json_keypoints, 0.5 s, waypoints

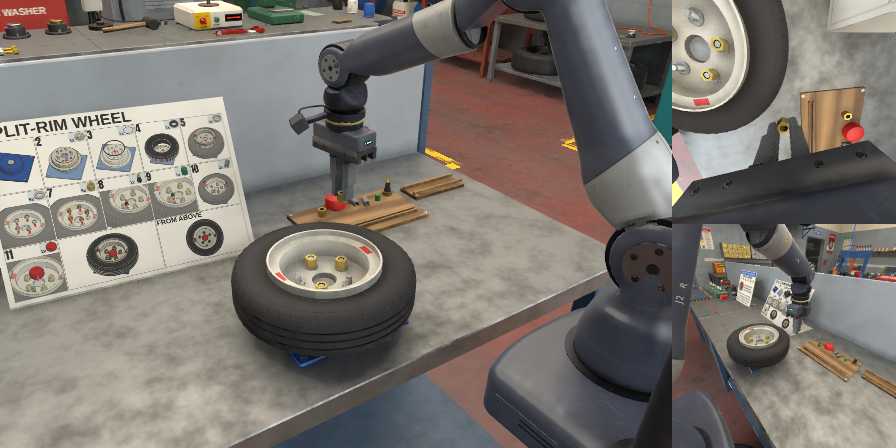R 550 138 140, 0 0 -100, 98 18 0, 16. Base. Camera -202 661 573, 73 -49 -48, -55 -83 2
{"arm": {"points": [549.8, 138.3, 260.3, 532.5, 134.9, 140.3, 568.3, 141.3, 140.4]}, "base": [0.0, 0.0, 0.000]}

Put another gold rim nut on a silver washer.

{"arm": {"points": [493.3, 220.0, 262.8, 488.9, 211.1, 142.8, 497.3, 229.4, 142.8]}, "base": [-0.1, -0.9, 0.000]}
